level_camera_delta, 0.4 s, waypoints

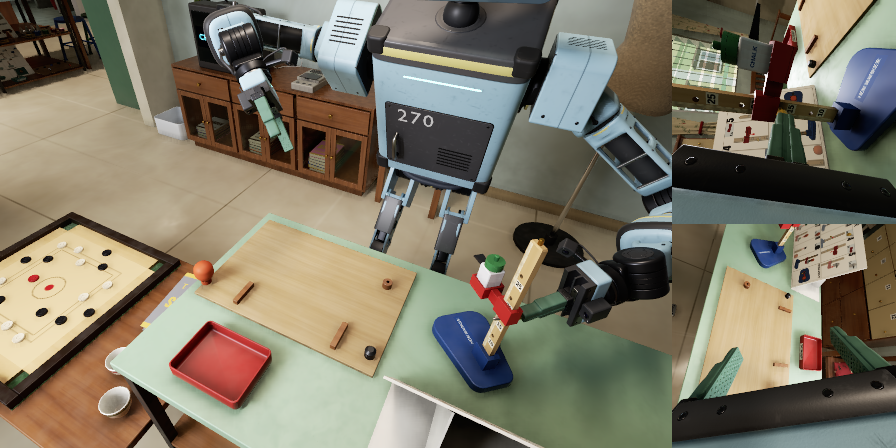R -95 332 668, 43 66 -62, -10 -64 -76, 110. L 341 485 375, -94 26 -23, 25 97 6, 0. Base. Camera 638, 3 63 77, 100 -4 0

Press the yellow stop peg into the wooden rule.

R499500500500500500500 L518501505 B500500500
